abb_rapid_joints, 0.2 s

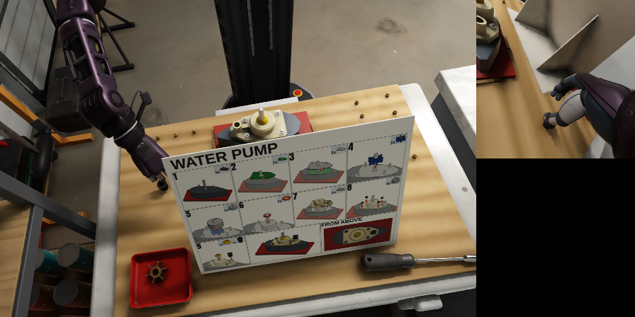R joints 100 81 -120 81 120 -39 -38, 472 -442 87, -1 4 -100, 92 38 0, 33, tips 12 17 105, 20 62 105, 5 63 105, -8 34 55, -18 33 50. Torso joints 692. Base. Camera 850 -339 737, -46 7 -88, 35 93 -11
MoveAbsJ [99.8,81.1,-119.8,81.5,120.2,-39.0,-37.9], vmax, fine, tool0;
g_MoveTo 33.0;
Set_thumb [12.4,16.9,104.5];
Set_index [19.6,62.3,105.1];
Set_middle [5.3,62.8,105.5];
Set_ring [-8.2,33.9,55.4];
Set_little [-18.1,32.8,50.4];
Set_torso [691.7];
Set_base [0.0,0.0,0.0];

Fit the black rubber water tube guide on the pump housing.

MoveAbsJ [97.6,79.8,-120.7,74.7,125.5,-37.6,-45.7], vmax, fine, tool0;
g_MoveTo 36.1;
Set_thumb [12.2,14.6,104.8];
Set_index [19.5,63.2,105.2];
Set_middle [5.3,63.7,105.7];
Set_ring [-8.3,33.9,55.6];
Set_little [-18.0,32.9,50.6];
Set_torso [692.6];
Set_base [-0.1,-0.1,0.0];
